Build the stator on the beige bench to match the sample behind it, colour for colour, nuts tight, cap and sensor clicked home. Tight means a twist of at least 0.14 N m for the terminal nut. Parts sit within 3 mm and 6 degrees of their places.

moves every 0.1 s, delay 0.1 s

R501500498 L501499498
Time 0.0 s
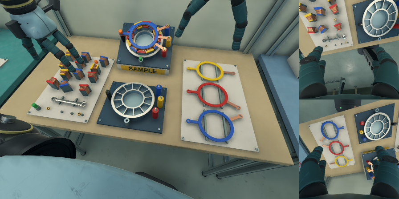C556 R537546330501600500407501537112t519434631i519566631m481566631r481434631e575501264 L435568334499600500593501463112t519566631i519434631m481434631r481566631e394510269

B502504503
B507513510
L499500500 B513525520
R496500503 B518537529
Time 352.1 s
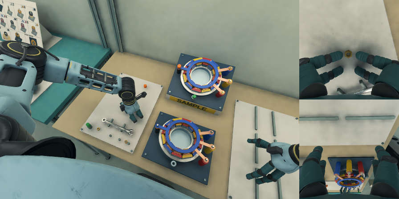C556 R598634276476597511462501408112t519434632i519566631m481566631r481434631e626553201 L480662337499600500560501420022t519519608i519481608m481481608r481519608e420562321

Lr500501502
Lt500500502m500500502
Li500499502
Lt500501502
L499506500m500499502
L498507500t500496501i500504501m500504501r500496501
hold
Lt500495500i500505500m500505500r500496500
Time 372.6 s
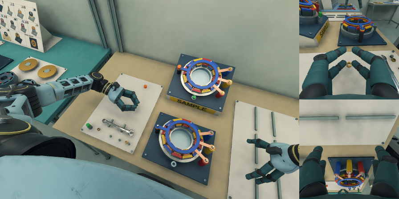C556 R598635276476597511462501408112t519434632i519566631m481566631r481434631e626553201 L487642339585535460457500410011t518513631i519486631m481486631r481514631e409582304

L518476493
L517476492
L514480493
L511484495
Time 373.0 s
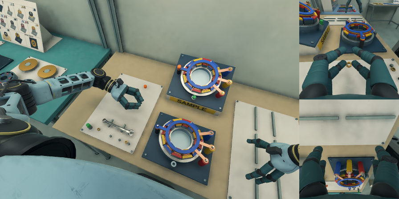C556 R598635276476597511462501408112t519434632i519566631m481566631r481434631e626553201 L491636338585535460457500410011t518513631i519486631m481486631r481514631e407580304

L507490497
hold
hold
hold
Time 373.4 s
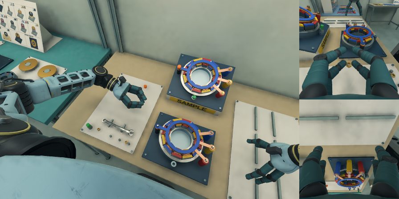C556 R598635276476597511462501408112t519434632i519566631m481566631r481434631e626553201 L494632337585535460457500410011t518513631i519486631m481486631r481514631e406579304

hold
L504498496
L510496494500501500500
L518493491
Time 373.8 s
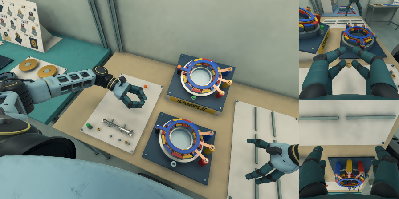C556 R598635276476597511462501408112t519434632i519566631m481566631r481434631e626553201 L495632336585535460457500410011t518513631i519486631m481486631r481514631e406579304

L524491489500501500500
L529491487500501500500
L533492485500501500500
L536494483500502500500
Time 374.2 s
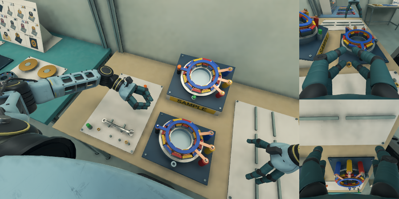C556 R598635276476597511462501408112t519434632i519566631m481566631r481434631e626553201 L504629333584535459456500410011t518513631i519486631m481486631r481514631e408580305

L539497482
L539499481500502500500
L540499481500502500500e520509509
L540498481501503500500e521508510
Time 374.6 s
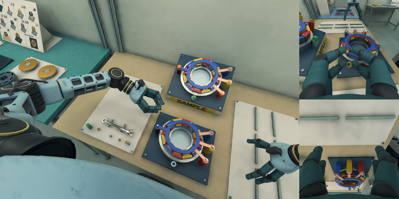C556 R598635276477597511462501408112t519434632i519566631m481566631r481434631e626553201 L515629328583535457454500411011t518513631i519486631m481486631r481514631e412582306

L541498481e523508511
L542498482501502499500
L542499481500502500500
L542499481500502500500
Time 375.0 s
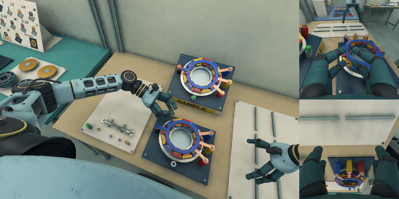C556 R598635276476597511462501408112t519434632i519566631m481566631r481434631e626553201 L529628321582535454451500413011t518513631i519486631m481486631r481514631e420586310

L542499481500502500500
L542498481500502500500
L541498481500502500500
L540498481500502500500e532505507
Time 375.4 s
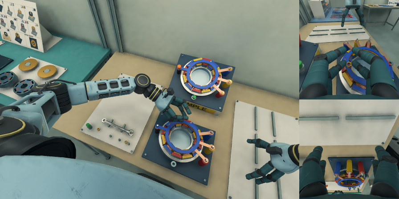C556 R598635276477597511462501408112t519434632i519566631m481566631r481434631e626553201 L543628316581535452449500414011t518513631i519486631m481486631r481514631e430589312

L540499481500502500500e534504506
L540500481501502500500e535504505
L540501480501502500500e536505503
L539501481e536505502
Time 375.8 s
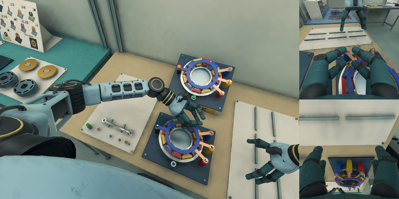C556 R598635276476597511462501408112t519434632i519566631m481566631r481434631e626553201 L556628310579535450447500415011t518513631i519486631m481486631r481514631e441591314

L537501482500502500500e535504500
L531502485e531503499
L525503488
L517504491
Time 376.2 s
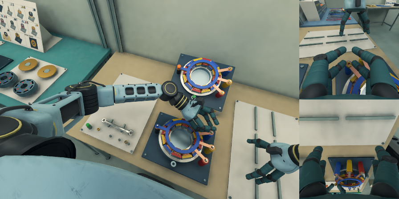C556 R598635276476597511462501408112t519434632i519566631m481566631r481434631e626553201 L566629305578535448445500416011t518513631i519486631m481486631r481514631e450592314

L511502493
L505501496
hold
L500500499
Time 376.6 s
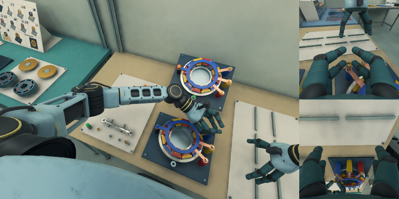C556 R598635276476597511462501408112t519434632i519566631m481566631r481434631e626553201 L569630303578535448445500416011t518513631i519486631m481486631r481514631e453592313

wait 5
L498499500
hold
hold
L498499499
hold
hold
hold
L498501499
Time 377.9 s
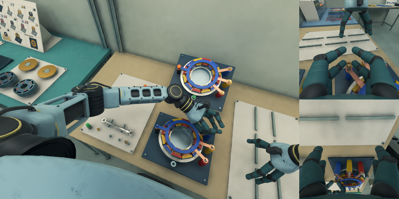C556 R598635276476597511462501408112t519434632i519566631m481566631r481434631e626553201 L569630303578535449445500416011t518513631i519486631m481486631r481514631e453592313

L498502499
L498503499
L498503499
L498503499
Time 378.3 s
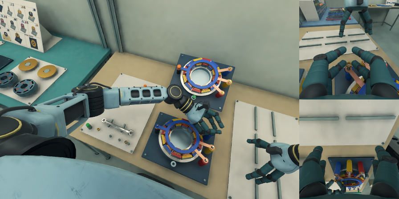C556 R598635276476597511462501408112t519434632i519566631m481566631r481434631e626553201 L569631303578535449445500416011t518513631i519486631m481486631r481514631e453593313

L498502499
hold
L498501499
hold
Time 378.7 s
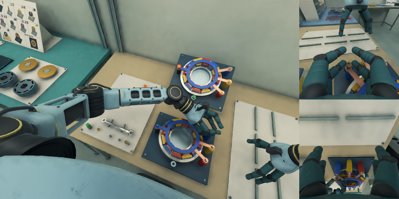C556 R598635276476597511462501408112t519434632i519566631m481566631r481434631e626553201 L569631303578535449445500416011t518513631i519486631m481486631r481514631e453593312

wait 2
L499500500
hold
L499500501
hold
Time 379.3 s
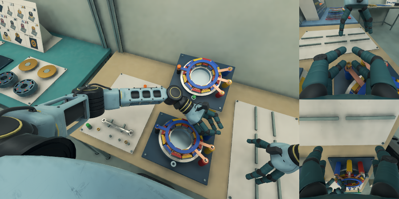C556 R598635276476597511462501408112t519434632i519566631m481566631r481434631e626553201 L569632303578535449445500416011t518513631i519486631m481486631r481514631e453593312

L498501500
hold
hold
hold
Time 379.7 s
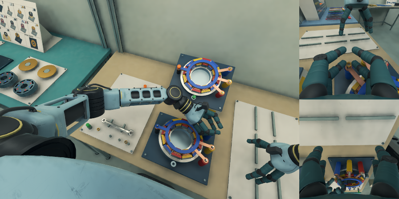C556 R598635276476597511462501408112t519434632i519566631m481566631r481434631e626553201 L569632304578535449445500416011t518513631i519486631m481486631r481514631e453593312

hold
L499500499
hold
L499501499
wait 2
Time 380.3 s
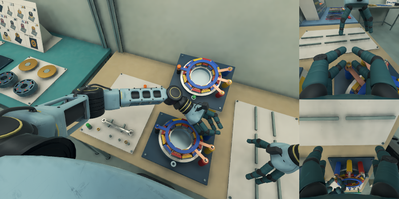C556 R598635276476597511462501408112t519434632i519566631m481566631r481434631e626553201 L569633304578535449445500416011t518513631i519486631m481486631r481514631e454594312

hold
hold
hold
L499500499
hold
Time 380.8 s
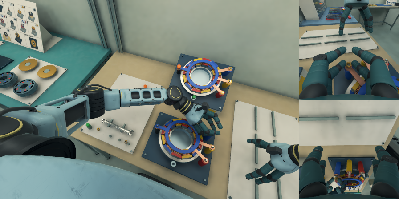C556 R598635276476597511462501408112t519434632i519566631m481566631r481434631e626553201 L569633303578535449445500416011t518513631i519486631m481486631r481514631e454594312

hold
L499500499
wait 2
L499500500
hold
L499501500
hold
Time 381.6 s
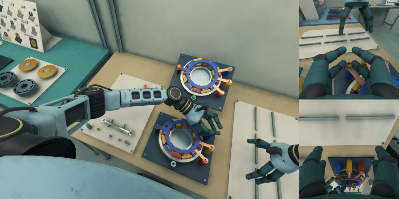C556 R598635276476597511462501408112t519434632i519566631m481566631r481434631e626553201 L569633304578535449445500416011t518513631i519486631m481486631r481514631e454594312

hold
hold
L499500500
L499501500
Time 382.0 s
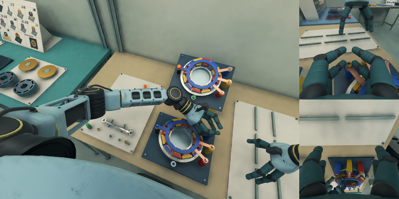C556 R598635276476597511462501408112t519434632i519566631m481566631r481434631e626553201 L569634304578535449445500416011t518513631i519486631m481486631r481514631e454594312

hold
L499502499
Lr500499500
hold
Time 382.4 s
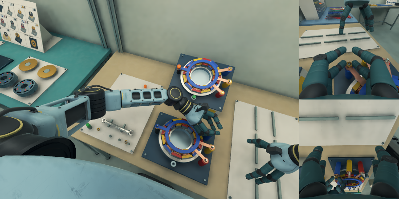C556 R598635276476597511462501408112t519434632i519566631m481566631r481434631e626553201 L569634304578535449445500416011t518513631i519486631m481486631r481514631e455594311

hold
Lr500499500
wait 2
Lt500509500i500492500m500492500r500508500
Lr500510500
Lt500507500r500509500
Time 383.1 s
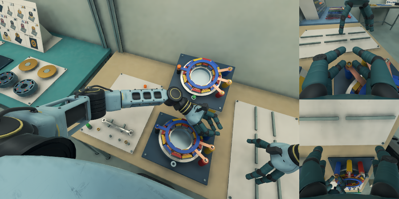C556 R598635276476597511462501408112t519434632i519566631m481566631r481434631e626553201 L569634304578535449445500416018t518517631i519483631m481483631r481517631e455594311

Li500496500r500503500
hold
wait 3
L499499499501498501500
L499499499503496503500
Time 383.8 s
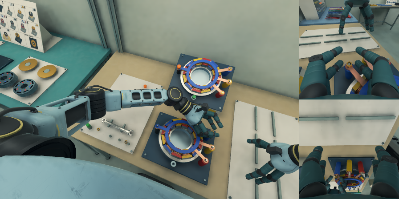C556 R598635276476597511462501408112t519434632i519566631m481566631r481434631e626553201 L569634304578535449445500416028t518522631i519478631m481478631r481522631e454594311

L499498499504493506500
L500498498505491507500
L500498498505490509500
L500498497505489510500
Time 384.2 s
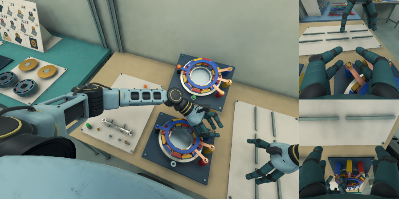C556 R598635276476597511462501408112t519434632i519566631m481566631r481434631e626553201 L570635303579542456452500413028t518522631i519478631m481478631r481522631e452591314

L500497498506488512500e504462525
L501497498506487513500e512450528
L501497498506486514500e522441528
L501497498505485515500e526444521
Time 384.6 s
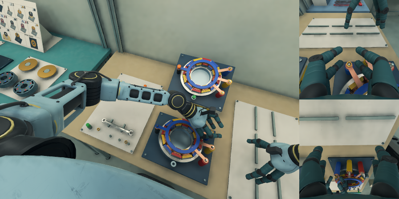C556 R598635276476597511462501408112t519434632i519566631m481566631r481434631e626553201 L571634303578555470463501407028t518522631i519478631m481478631r481522631e455578322

L501497497504485515500e523460512
L501497498503484516500e519481504
L502497499503483516500e518494499
L503497500503482517500
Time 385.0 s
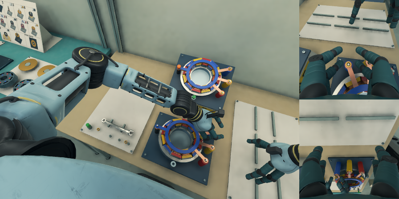C556 R598635276476597511462501408112t519434632i519566631m481566631r481434631e626553201 L571634303571568484478500402028t518522631i519478631m481478631r481522631e461568325

L503497501503481517500
L503498501502481518500
L503499501501482518500
L503499501500483518500
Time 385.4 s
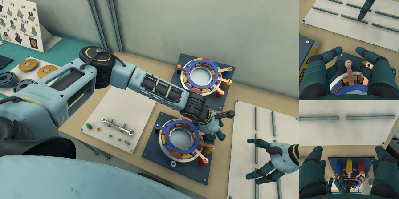C556 R598635276476597511462501408112t519434632i519566631m481566631r481434631e626553201 L572634304559581498498500400028t518522631i519478631m481478631r481522631e468568324

L502499501500483518500
L501499501499483517500
L501499501498484517500
L501499501497485516500
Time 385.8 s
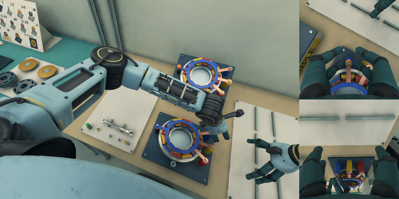C556 R598635276476597511462501408112t519434632i519566631m481566631r481434631e626553201 L572635305542590507516500401028t518522631i519478631m481478631r481522631e477566321

L501499501497485515500
L501499501496486514500
L500500501496487513500e524495486
L500500501496488512500
